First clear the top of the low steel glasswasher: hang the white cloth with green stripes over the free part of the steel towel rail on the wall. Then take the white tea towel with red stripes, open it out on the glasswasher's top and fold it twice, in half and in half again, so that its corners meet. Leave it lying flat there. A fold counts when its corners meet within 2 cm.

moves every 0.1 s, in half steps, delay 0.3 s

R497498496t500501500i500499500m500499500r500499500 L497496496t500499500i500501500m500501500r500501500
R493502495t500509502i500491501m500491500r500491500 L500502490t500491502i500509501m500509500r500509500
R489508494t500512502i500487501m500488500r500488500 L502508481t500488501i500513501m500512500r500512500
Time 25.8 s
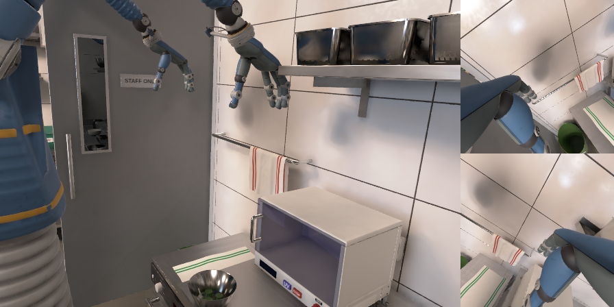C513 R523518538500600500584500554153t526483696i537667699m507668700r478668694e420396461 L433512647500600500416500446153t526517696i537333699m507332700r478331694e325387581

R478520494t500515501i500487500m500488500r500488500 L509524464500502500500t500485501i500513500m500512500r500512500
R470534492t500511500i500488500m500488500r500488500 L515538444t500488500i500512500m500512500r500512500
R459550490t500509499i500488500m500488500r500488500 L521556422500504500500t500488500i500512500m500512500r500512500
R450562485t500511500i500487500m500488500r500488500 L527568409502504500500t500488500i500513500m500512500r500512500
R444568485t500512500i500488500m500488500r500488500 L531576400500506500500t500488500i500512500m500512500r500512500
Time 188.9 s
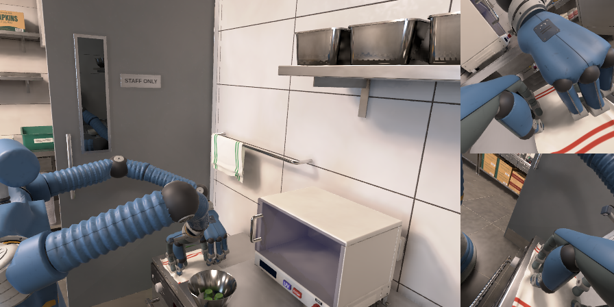C513 R450706567500600500445501583013t526555698i537594700m507594699r478596694e467579453 L484706588500600500445500583013t526445698i537406699m507405699r478405694e368608624

Ri500501500
hold
Rm501500500
Ri500502500 Lm500498501
Rt500504500i500497500m500495500r500495500 L496506501502500502500t500496500i500504500m500505500r500506500
R499502496
Rt500504500m500495500r500495500 L496504501t500496500i500505500m500505500r500506500
Rt500504500i500496500m500495500r500495500 Lt500496500i500505500m500505500r500506500
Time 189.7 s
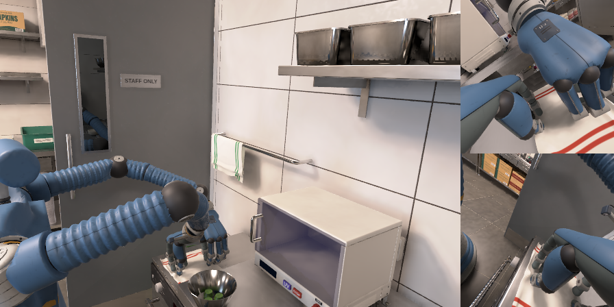C513 R450706567501600499445501583014t526555698i537595699m507595699r478596694e466579453 L484706588500600500445500583013t527445698i537406700m507406700r478405694e368608624

Rt500504500m500495500r500495500 L496504499t500496500i500504500m500505500r500506500
Rt500504500i500496500m500495500r500494500 Lt500496500i500505500m500505500r500506500
Rt500504500i500496500m500495500r500494500 Lt500495500i500504500m500505500r500505499
Rt500505500i500496500m500495500r500495500 Lt500495500i500505500
R498504498t500505500i500495500m500495500 Lt500494500
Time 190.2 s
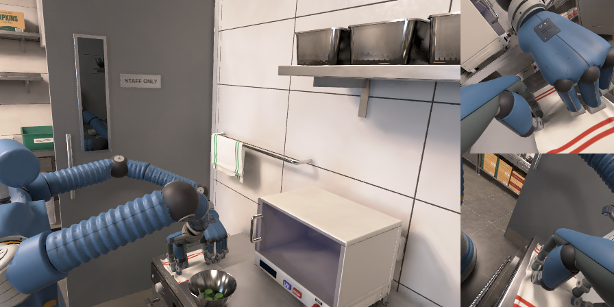C513 R451705567501600499445501583001t526561698i537589699m507587700r478587694e466579453 L484706588500600501445499583000t527439698i537414700m507416699r478415694e368607624

Rt501501500i500495500 Lt501487496i500508497m501503499
Ri500494499 Lt502475491i499515494m501507497
R499502496t502513496i500494498m501496498 Lt504465486i499521492m501509496
Rt503525491i499489495m501493496 Lt504468487
R497502496t504534487i499485493m501491495
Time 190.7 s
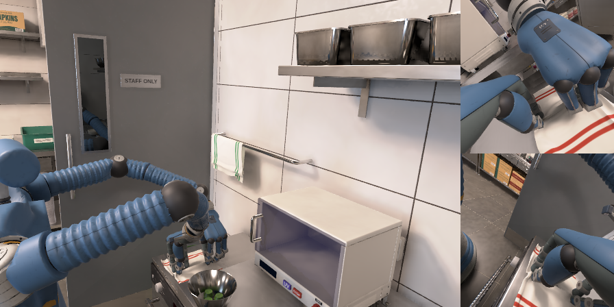C513 R451705567501600500445501583000t525564699i537583700m507581700r478581694e466579453 L484705588500600501445499583000t526436699i537416701m507420699r478419693e368607624

Rt505531488
R498502498i499483493
hold
hold
hold
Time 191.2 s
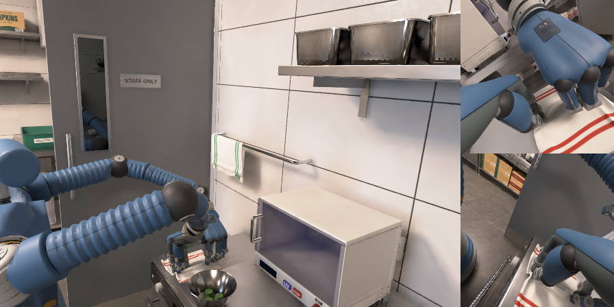C513 R451705567501600500445501583000t525569697i537584700m507579699r478581694e466579453 L484705588500600501445499583000t526431697i539418701m507422699r478419693e368607624

R498498498 L496500499
R498492498 L496494499
R498482498 L496484499
R498474498 L496476499
R498470498 L498472498
R497476496 L498476498
L498484498
hold
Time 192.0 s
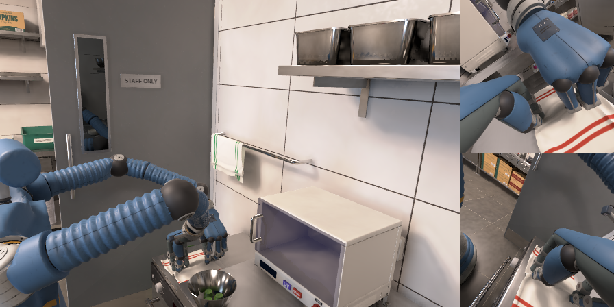C513 R451702567501600500445501583000t525569697i538584700m507579699r478581694e466577452 L484703588500600501445499583000t526431697i539418701m507422699r478419693e368605624

hold
Rt501497501i499500500m500505501r500504500 Lt501503501i498499499m500494501r500496500
R498496500
hold
Rt501499500i500499499 Lt502495499i499505498m500500499
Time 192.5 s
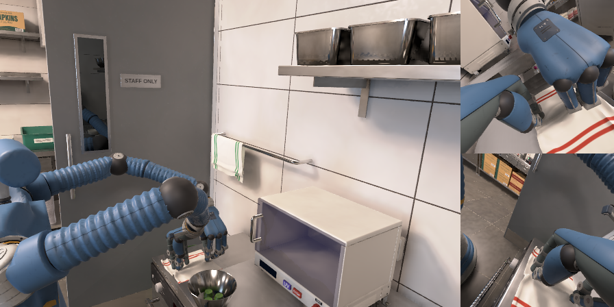C513 R451701566501600499445501583000t525568698i537584700m507580699r478582694e465576451 L484701588499600501445498583000t526431697i539417701m507421699r478419693e368604624

Rt501501499i500498499 Lt502491497i499507497
Lt502495498i499504498m500501499
Rt502502499 Lt502499499i500502499
Rm500499499 Lt502500500m500500501
Rt502503499i500498499 Lm500501500
hold
Li500502500m500500499
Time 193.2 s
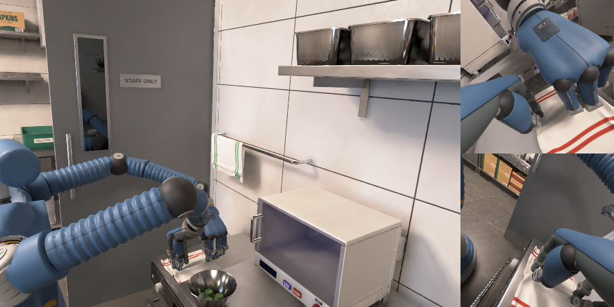C513 R451701567501600499445501583000t525566697i537585700m507583699r478585694e465576451 L484701588499600501445499583000t525433697i538415700m507417699r478415693e368604624

hold
Lt501499499
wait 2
R498494498t501502500 L498494498m500500501
R498492498t501497500i500503500m500505500r500505500 L498492498t501503500i500496500m500496501r500495501
Rt501486501i500513502m500514502r500511500 Lt501514501i500487501m500486501r500488501
Rt502483500i500518501m500514499r500518500 Lt501521501i501477502m500481500r500486499
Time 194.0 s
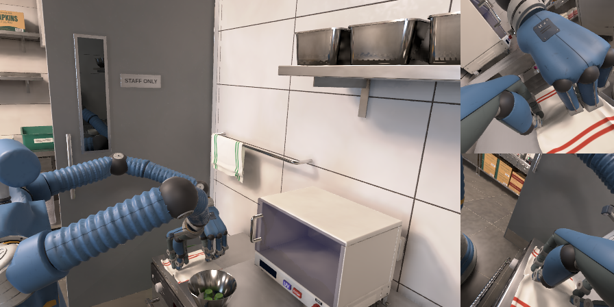C513 R451701567501600499445501583000t525566697i537585700m507583699r478585694e465576451 L484701588499600501445499583000t525434697i538416700m507417699r478415693e368604624

Rt501481500i500518500m500515500r500511499 L498496500t500519501i500485500m500485500r500489499
Rt500489500i500510499m500511500r500511500 Lt500510500i499491499m500490500r500489500
hold
Ri500500499 Lm500498500
Ri500499500r500501500 Li500500499
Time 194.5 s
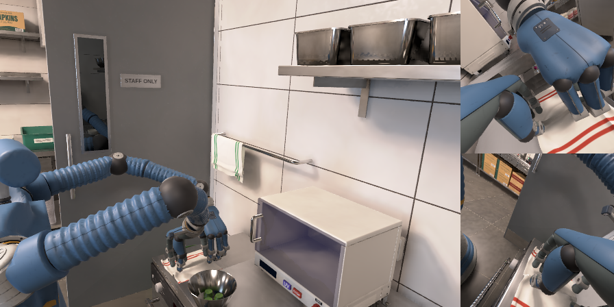C513 R451700567501600499445501583030t526546698i537604700m507601699r478601693e465576451 L484700588499600501445499583033t526455698i538396701m507397699r478400693e367604624

L498498498
R498504500 L498504498
R498512500 L498512498
R498524500 L498522498498500500500
R500528498 L498526498
R500526498 L498526498
